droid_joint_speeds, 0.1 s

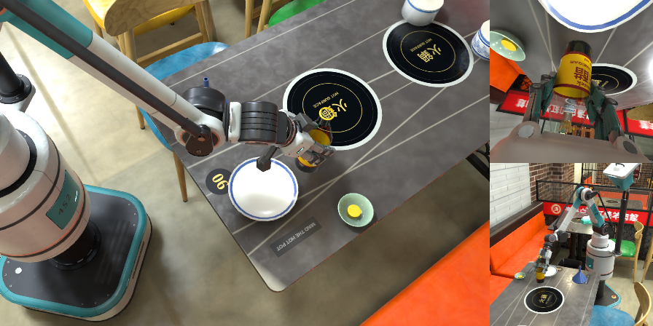R joints -8 35 142 24 55 -38, 732 188 109, 52 41 -75, -62 78 0, 63. Torso joints 5. Camera 625 -322 918, -5 46 -88, 98 18 4

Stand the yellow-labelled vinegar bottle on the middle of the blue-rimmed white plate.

[0.00, -0.14, -0.16, 0.00, 0.00, 0.00, 0.55, 0.000]
